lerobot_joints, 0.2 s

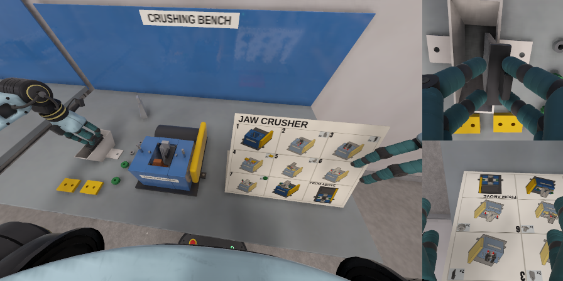R joints 89 100 -56 131 113 -114 -53, 284 -368 271, 0 0 -100, 0 100 0, 112, tips 19 -66 131, 19 66 131, -19 66 131, -19 -66 131. L joints -39 89 38 96 -91 83 -87, 425 507 113, 10 0 -100, -5 -100 0, 13, tips 19 16 130, 19 -13 130, -19 -13 130, -19 14 130. Torso joints 633. Camera 126 7 546, 60 5 -79, 9 -100 0
{"right_j1.pos": 88.5, "right_j2.pos": 99.7, "right_j3.pos": -55.7, "right_j4.pos": 131.2, "right_j5.pos": 113.3, "right_j6.pos": -114.0, "right_j7.pos": -53.4, "right_grip.pos": 100, "right_thumb_x.pos": 18.6, "right_thumb_y.pos": -65.9, "right_thumb_z.pos": 131.1, "right_index_x.pos": 18.6, "right_index_y.pos": 65.7, "right_index_z.pos": 131.2, "right_middle_x.pos": -18.6, "right_middle_y.pos": 65.7, "right_middle_z.pos": 131.2, "right_ring_x.pos": -18.6, "right_ring_y.pos": -65.7, "right_ring_z.pos": 131.2, "left_j1.pos": -39.2, "left_j2.pos": 89.3, "left_j3.pos": 38.1, "left_j4.pos": 96.3, "left_j5.pos": -91.2, "left_j6.pos": 83.2, "left_j7.pos": -86.8, "left_grip.pos": 12, "left_thumb_x.pos": 19.3, "left_thumb_y.pos": 16.2, "left_thumb_z.pos": 130.2, "left_index_x.pos": 18.6, "left_index_y.pos": -13.4, "left_index_z.pos": 130.0, "left_middle_x.pos": -18.6, "left_middle_y.pos": -13.4, "left_middle_z.pos": 130.1, "left_ring_x.pos": -18.6, "left_ring_y.pos": 14.3, "left_ring_z.pos": 129.7, "t1.pos": 633.3}

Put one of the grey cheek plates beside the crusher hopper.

{"right_j1.pos": 88.5, "right_j2.pos": 99.6, "right_j3.pos": -55.7, "right_j4.pos": 131.2, "right_j5.pos": 113.3, "right_j6.pos": -114.0, "right_j7.pos": -53.4, "right_grip.pos": 100, "right_thumb_x.pos": 18.6, "right_thumb_y.pos": -65.8, "right_thumb_z.pos": 131.2, "right_index_x.pos": 18.6, "right_index_y.pos": 65.7, "right_index_z.pos": 131.2, "right_middle_x.pos": -18.6, "right_middle_y.pos": 65.7, "right_middle_z.pos": 131.2, "right_ring_x.pos": -18.6, "right_ring_y.pos": -65.7, "right_ring_z.pos": 131.2, "left_j1.pos": -37.7, "left_j2.pos": 83.6, "left_j3.pos": 40.0, "left_j4.pos": 100.0, "left_j5.pos": -95.5, "left_j6.pos": 82.7, "left_j7.pos": -86.9, "left_grip.pos": 14, "left_thumb_x.pos": 18.6, "left_thumb_y.pos": 16.0, "left_thumb_z.pos": 130.2, "left_index_x.pos": 18.6, "left_index_y.pos": -15.5, "left_index_z.pos": 130.6, "left_middle_x.pos": -18.6, "left_middle_y.pos": -15.4, "left_middle_z.pos": 130.7, "left_ring_x.pos": -18.6, "left_ring_y.pos": 15.3, "left_ring_z.pos": 130.4, "t1.pos": 633.3}
